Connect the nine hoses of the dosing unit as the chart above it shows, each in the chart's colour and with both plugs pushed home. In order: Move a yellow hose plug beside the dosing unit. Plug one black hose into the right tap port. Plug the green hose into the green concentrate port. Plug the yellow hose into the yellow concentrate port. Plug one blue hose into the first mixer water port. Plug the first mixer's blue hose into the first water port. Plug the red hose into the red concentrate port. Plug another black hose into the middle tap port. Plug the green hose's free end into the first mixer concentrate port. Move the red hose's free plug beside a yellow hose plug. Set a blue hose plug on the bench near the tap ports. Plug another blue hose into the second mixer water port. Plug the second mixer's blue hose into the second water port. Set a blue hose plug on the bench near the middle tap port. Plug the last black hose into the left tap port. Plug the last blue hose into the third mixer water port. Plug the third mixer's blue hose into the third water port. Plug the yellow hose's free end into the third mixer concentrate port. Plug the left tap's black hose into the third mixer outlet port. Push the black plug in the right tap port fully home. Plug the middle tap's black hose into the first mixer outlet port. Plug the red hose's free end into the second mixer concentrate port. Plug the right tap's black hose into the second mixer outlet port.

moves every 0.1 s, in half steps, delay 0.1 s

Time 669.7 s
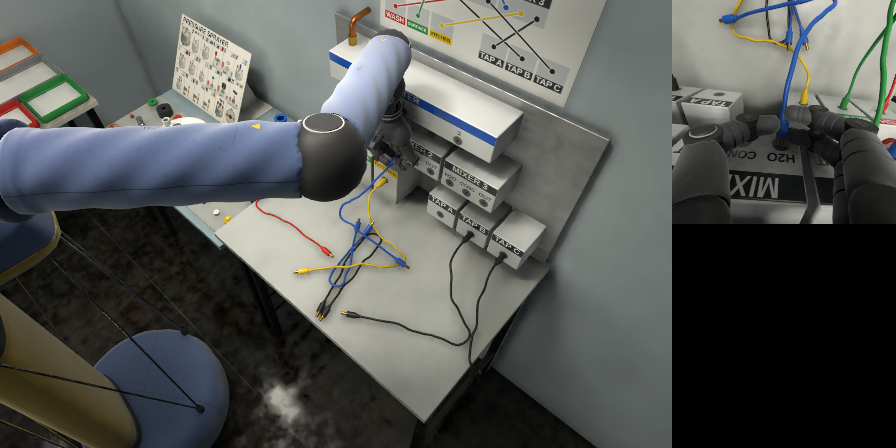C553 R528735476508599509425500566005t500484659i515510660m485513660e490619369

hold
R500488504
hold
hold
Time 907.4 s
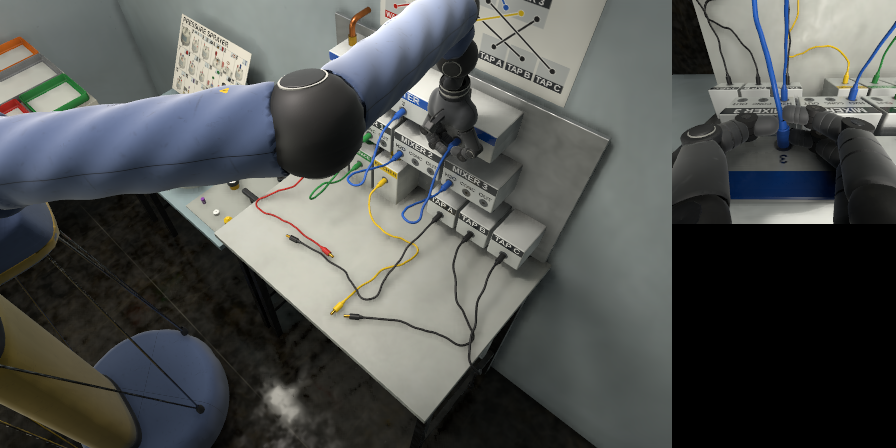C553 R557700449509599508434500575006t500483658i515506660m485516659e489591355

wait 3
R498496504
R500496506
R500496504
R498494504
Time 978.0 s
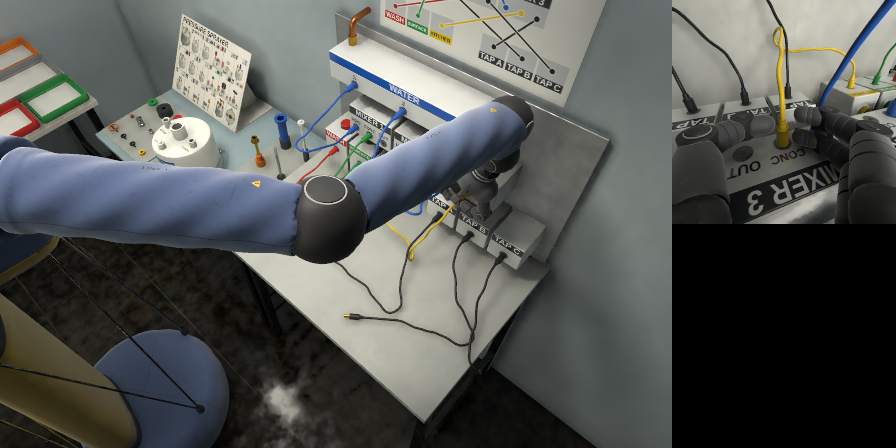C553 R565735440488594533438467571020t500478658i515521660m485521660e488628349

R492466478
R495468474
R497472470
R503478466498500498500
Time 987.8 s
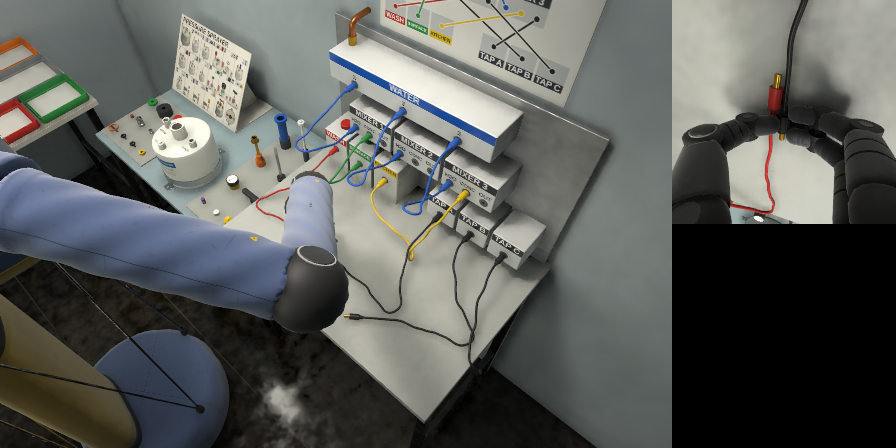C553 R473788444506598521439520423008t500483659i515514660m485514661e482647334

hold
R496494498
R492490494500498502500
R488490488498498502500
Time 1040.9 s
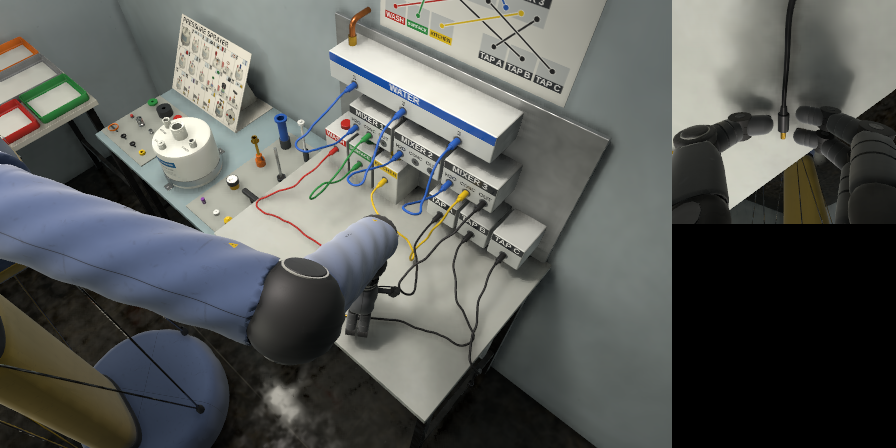C553 R500786390488599502486500401024t500476658i515523660m485523661e481625315

hold
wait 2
R498500500
R500504502
R500508502
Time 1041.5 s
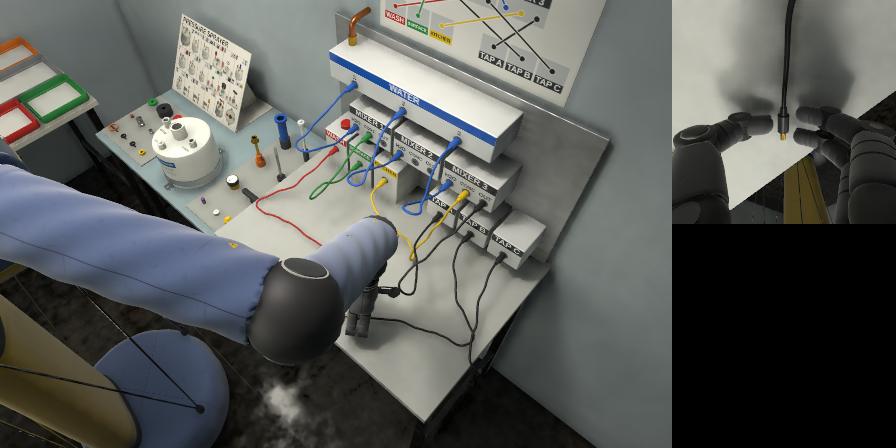C553 R500786390488599502486500401024t500476658i515523660m485523661e481625315

R498508500
R496506500502500498500
R498506500
R498506500
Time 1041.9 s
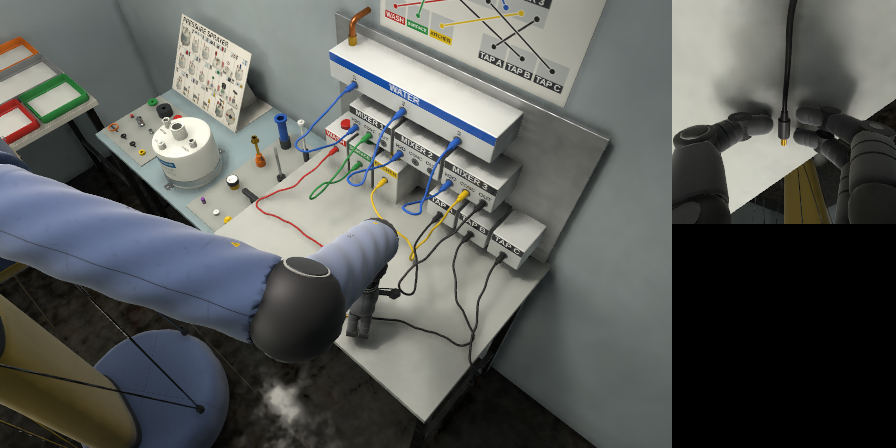C553 R501788390488599502486500401024t500476658i515523660m485523661e481626316

R498506502
R498506502
R498494502
hold
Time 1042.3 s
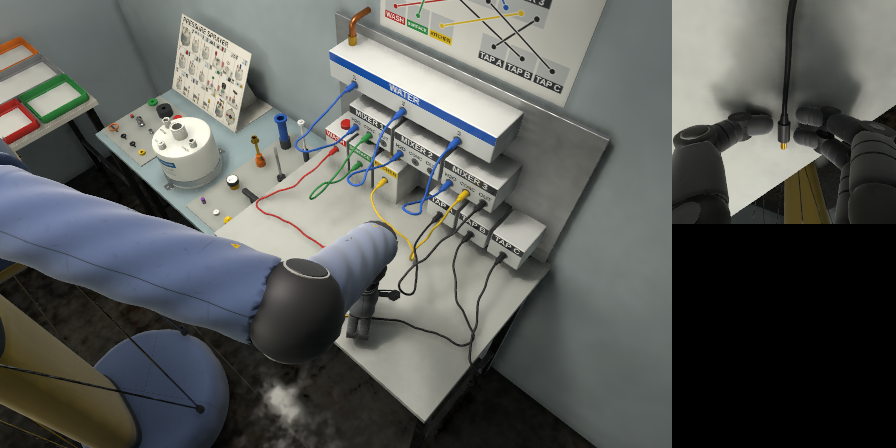C553 R501790390489599502486501401024t500476658i515522658m485523661e481627316

R498496500
hold
hold
hold
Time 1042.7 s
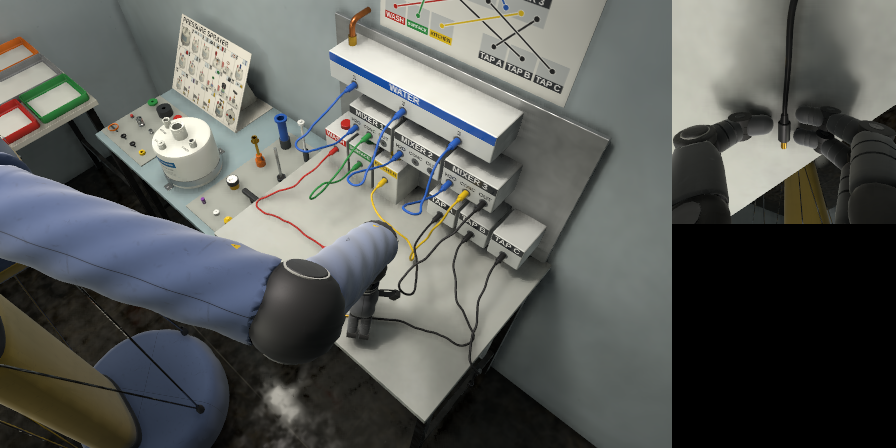C553 R501789390488599502486501401024t500476658i515522660m485523661e481627316

Rt500505500i500495500m500494499
hold
Rt500505500
Rt500503500i500495500m500495500
Rt500503500i500495500m500496500
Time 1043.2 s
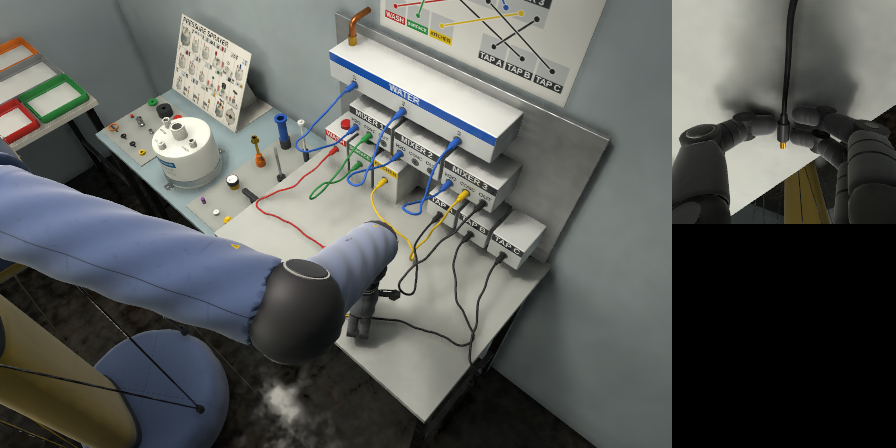C553 R501789390488599503486501401014t500481658i515518660m485517660e481627316

Rt500503500m500496500
R496498502t500498500i500495500m500501500
Ri500495500m500501500
Rt500499500i500501500m500499500
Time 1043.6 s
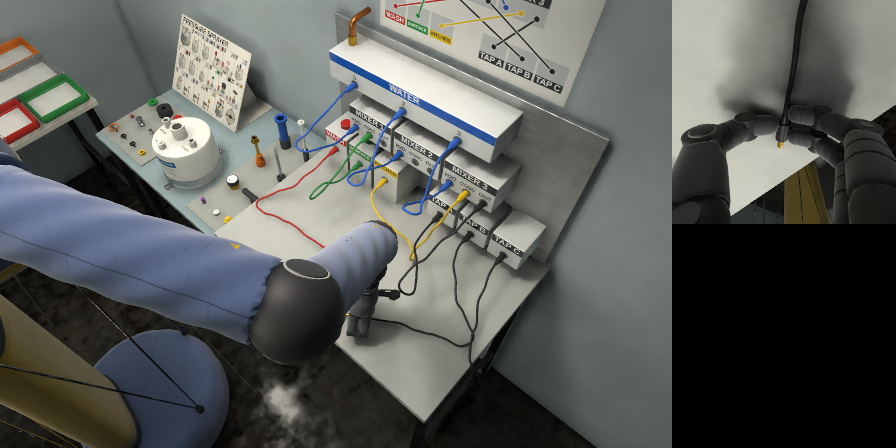C553 R501789390488599503486501401010t500481659i515513660m485515660e481627316

R498500500t500503499i500500499m500498499
Rt500505498i500500499m500497499
Rm500497499
Rt500503499
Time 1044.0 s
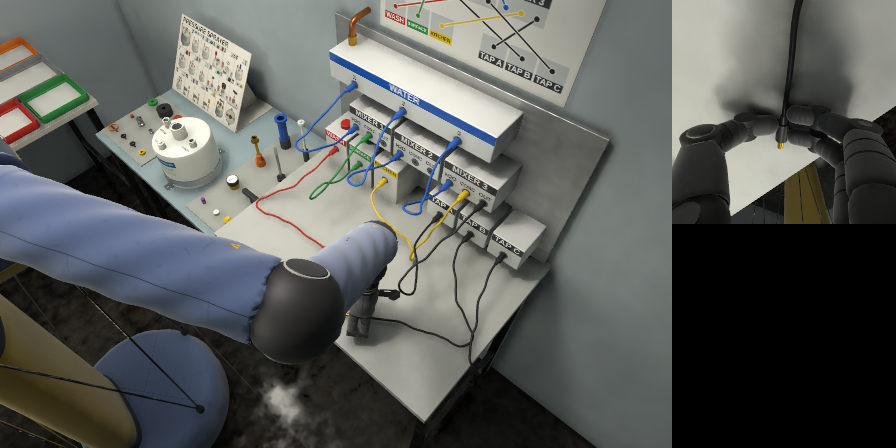C553 R501790390488599503486501401009t500482658i515512659m485515660e481627316

hold
hold
Rt500503499
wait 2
R498496500t500505498i500497499m500496498
Rt500508497i500495498m500493497
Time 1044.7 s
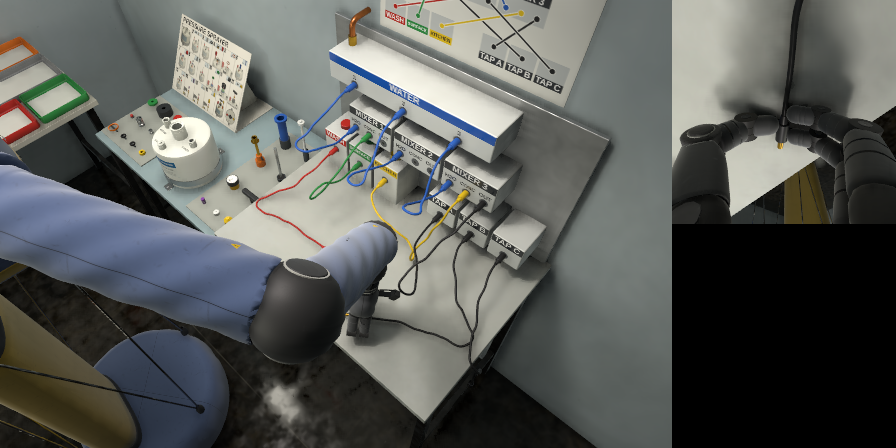C553 R501790390488599503486501401008t500482658i515512659m485515660e481627316

R496494500
R496490500
R498488500i500494498m500493497
R498488500t500507496
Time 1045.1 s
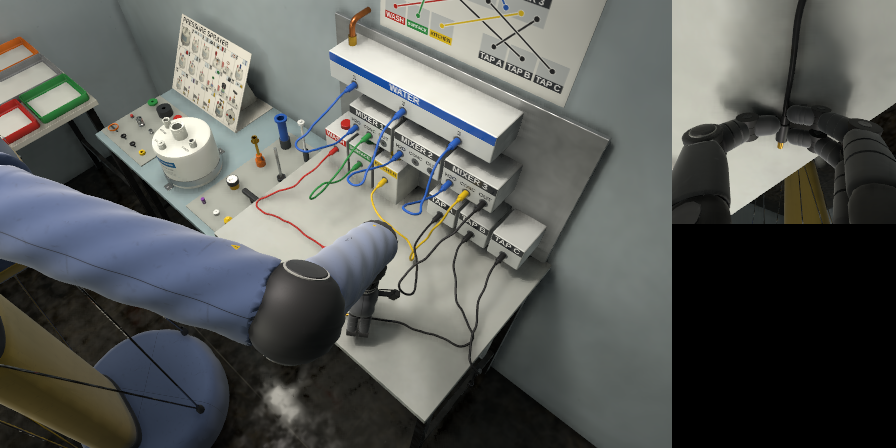C553 R501789390488599503486501401007t500484658i515512659m485514660e481627315

R498488500i500494497
R498488500
R498490500
hold
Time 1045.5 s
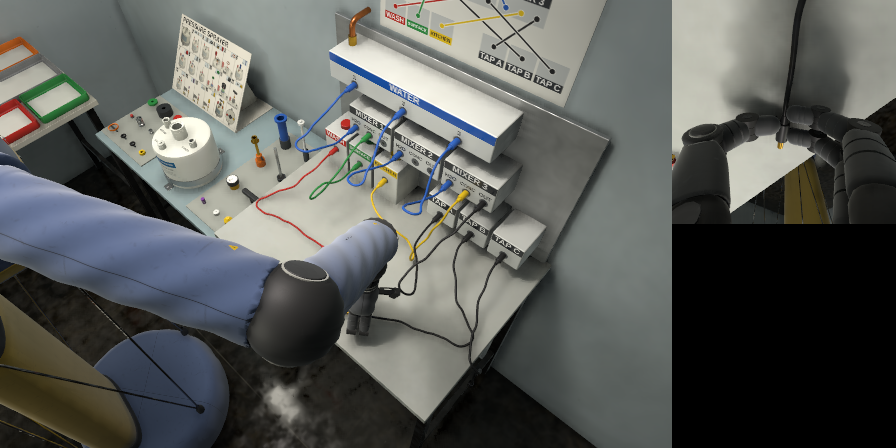C553 R501787390489599503486501401007t500484658i515512660m485514660e481626315

hold
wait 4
R496498498
hold
hold
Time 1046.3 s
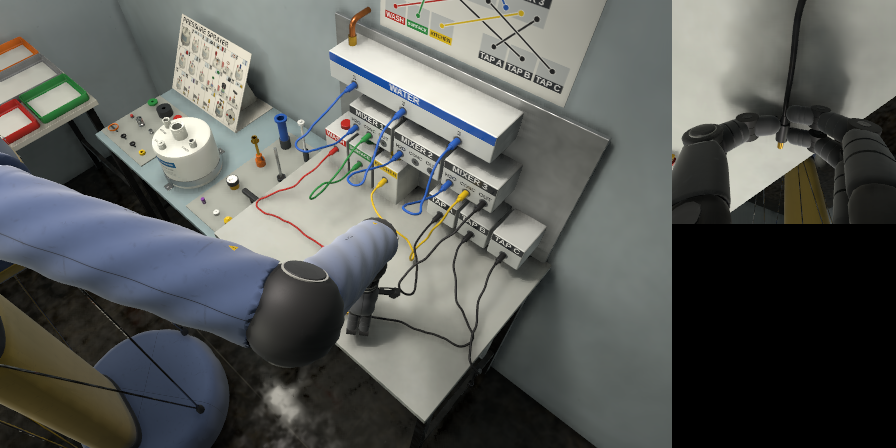C553 R501787390488599503486501401007t500484658i515512660m485514660e481626314

hold
hold
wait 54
R494494506
R490492510
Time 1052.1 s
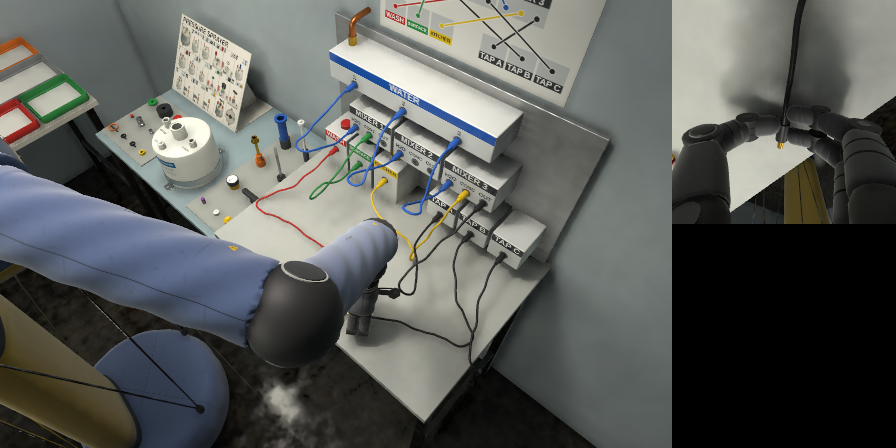C553 R501787390488599503486501401007t500484658i515512660m485514660e481626314

R486490518498502500500
R482486522
R477484530500504500500
R475482535500504500500
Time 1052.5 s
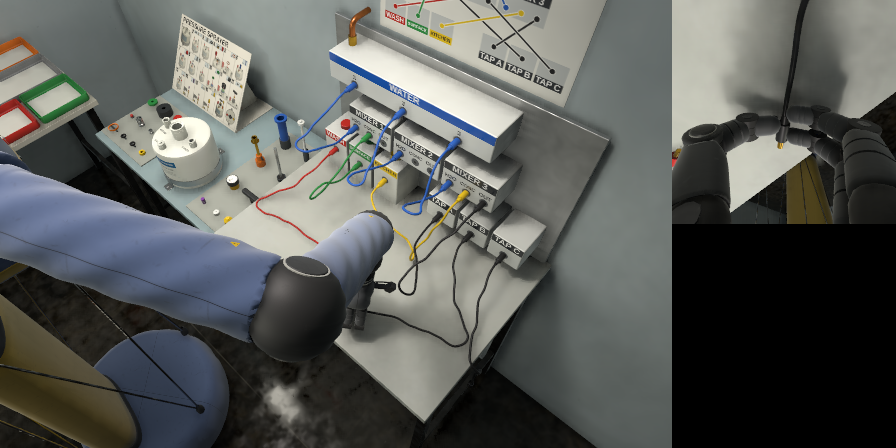C553 R498785394488599502485500401007t500484658i515512660m485514660e481626316

R473480537500504500500
R473480539498506500500
R475482537498508500500
R477482534500508500500e506498520
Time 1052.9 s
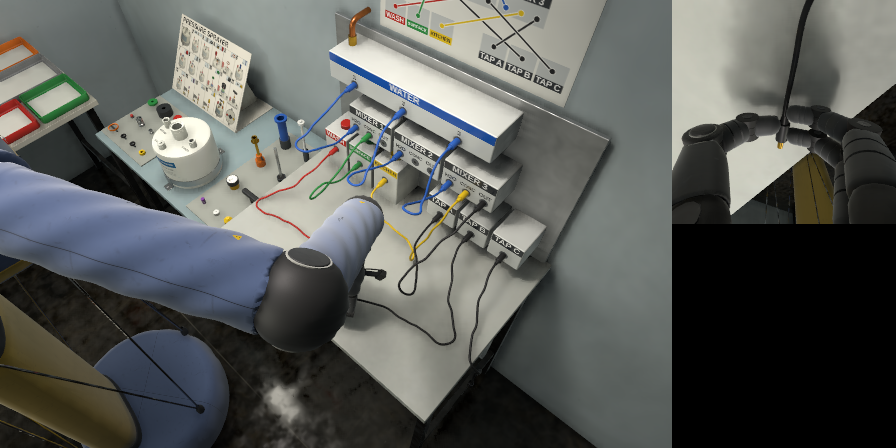C553 R493782402489599502481500402007t500484658i515512660m485514660e482626319

R475482533500510500500
R473482535500510500500
R473482537500512500500
R475482537500514500500
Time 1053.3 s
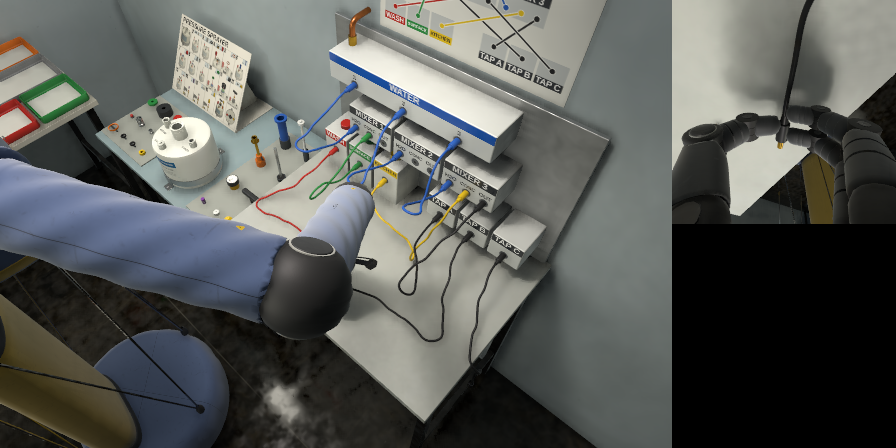C553 R488779409489599503474500403007t500484658i515512660m485514660e483625322

R475484537500516500500
R473484537500516500500
R471482537500516500500
R471480535500516500500e506500520
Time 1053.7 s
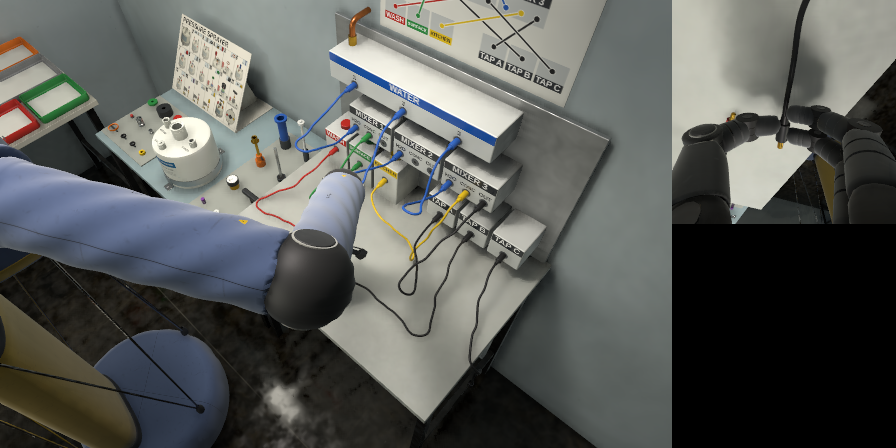C553 R483776417489599504463500407007t500484658i515512660m485514660e484626326

R473480535500518500500
R477476534500522500500
R479474532500524500500
R481474530500524500500
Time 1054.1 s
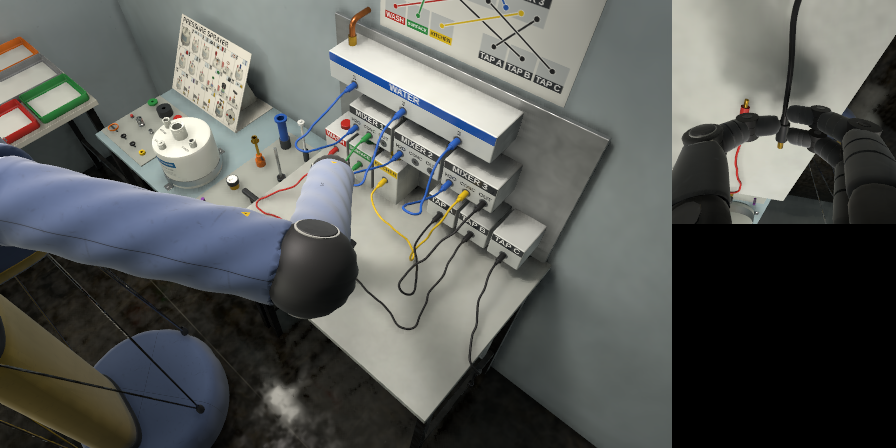C553 R478771424490599505449500414007t500484658i515512660m485514660e485626329

R483472528500524500500
R483470526500524500500
R483468526500526500500
R487468526500526500500
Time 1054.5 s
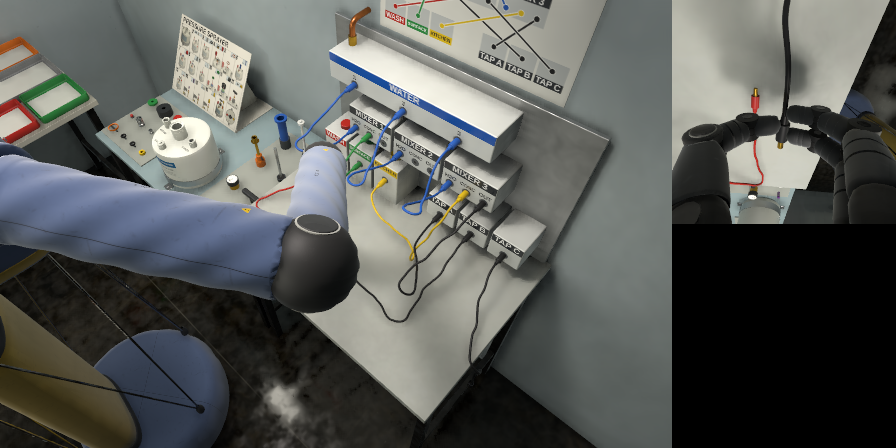C553 R474766430491599507434500424006t500484658i515512660m485514660e486625331

R486468524500526500500
R488466522500526500500e502490508
R488466518498526500500
R490464518500526500500
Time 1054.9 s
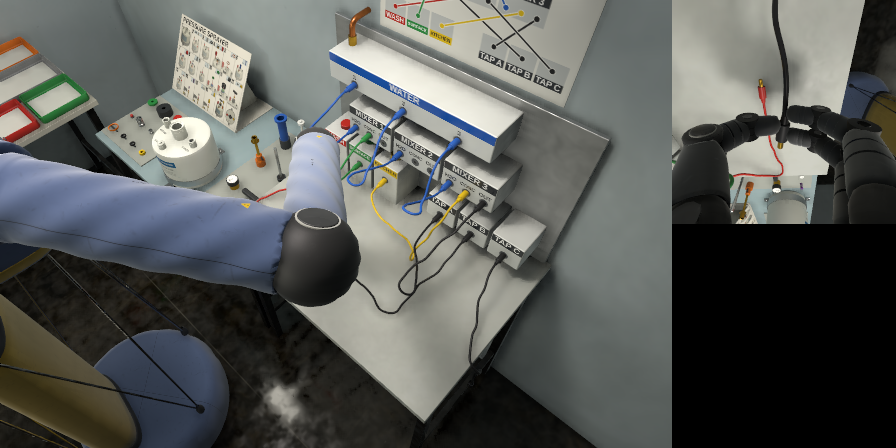C553 R472759435493599509421500439006t500484658i515512660m485514660e486624332

R488466520500526500500
R490466520500526500500
R488468520500526500500
R486468520498524500500
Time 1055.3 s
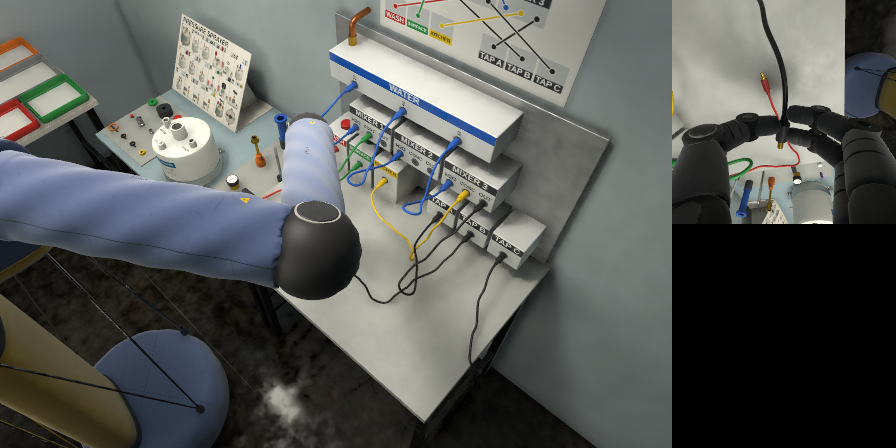C553 R471753439495599510411500455006t500484658i515512660m485514660e486622333

R488470518498522500500
R492474516500518500500
R492482510500514500500
R492486506500510500500
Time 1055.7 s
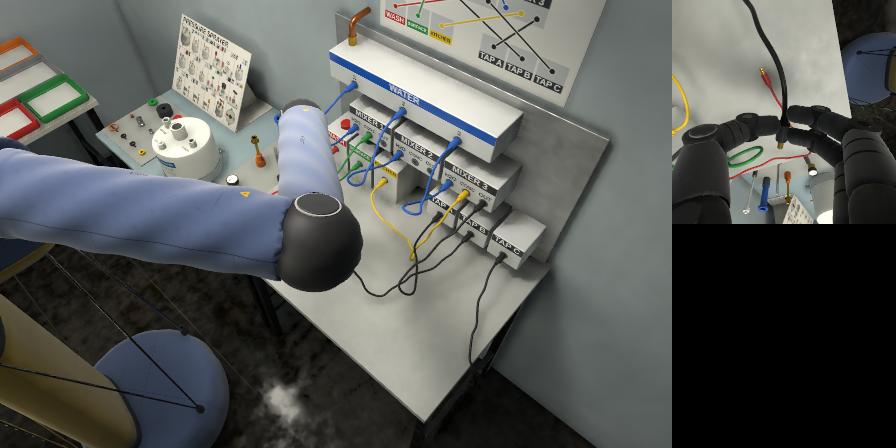C553 R469748442496599511405499469006t500484658i515512660m485514660e487621335

R494490504
hold
hold
hold
R500496504500504498500
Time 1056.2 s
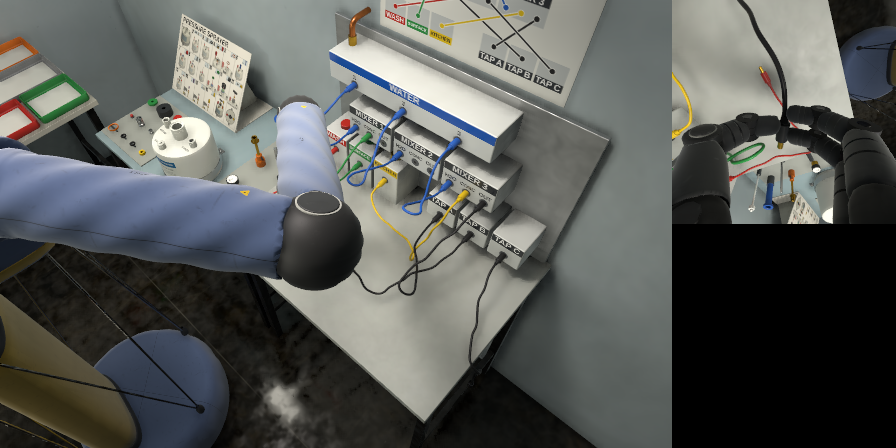C553 R469746443496599511404499472006t500484658i515512660m485514660e487621336

R504496508500506498500
R508494512500508500500
R510494516500512500500e502496512
R514492520500516500500
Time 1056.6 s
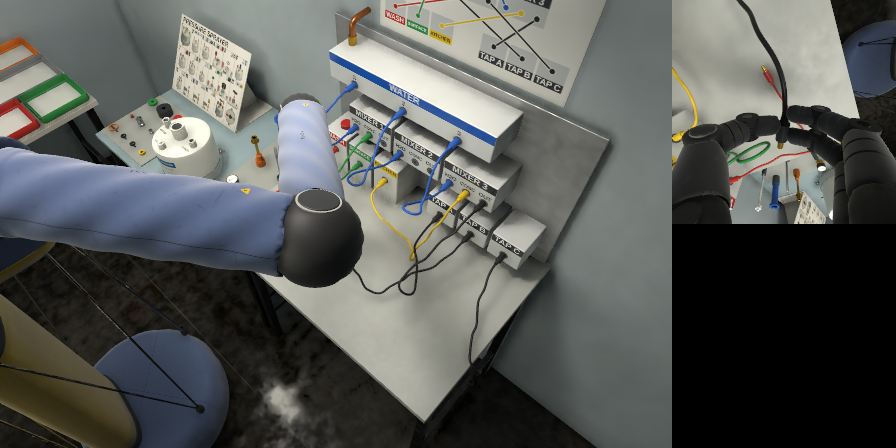C553 R470746445497599511403500477006t500484658i515512660m485514660e487621337

R518492524500518500500
R521492526500520500500
R521492526500520500500
R521490526500520500500
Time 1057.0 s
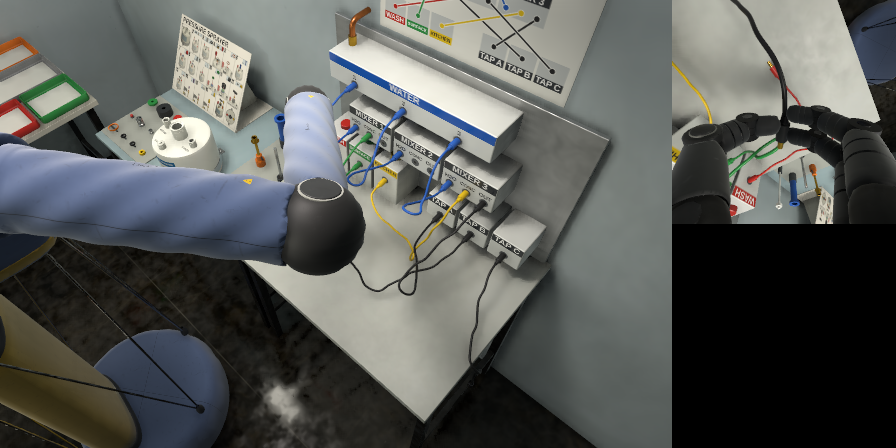C553 R475745450498599511400499491006t500484658i515512660m485514660e488620340

R519490526500518500500
R519490526500518498500
R518490524502520498500
R518488524502520500500
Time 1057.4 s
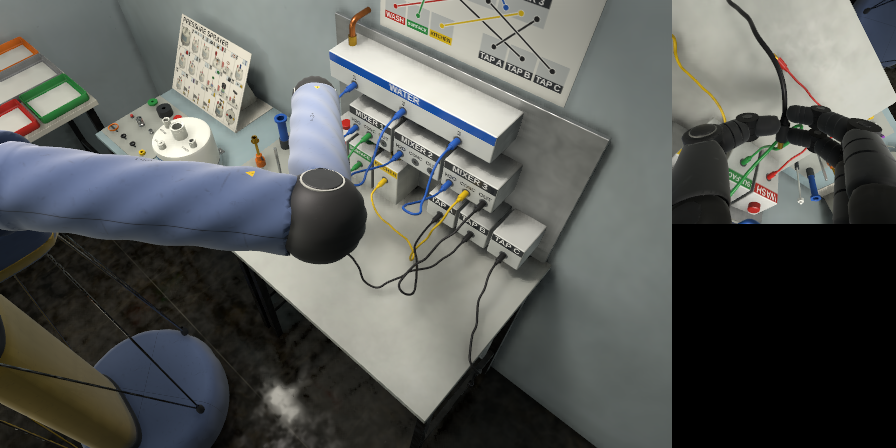C553 R480744455500599512400499504006t500484658i515512660m485514660e488621345

R518488524500520500500e502498518
R519486526500520500500
R521486526502520500500
R520486522502520500500
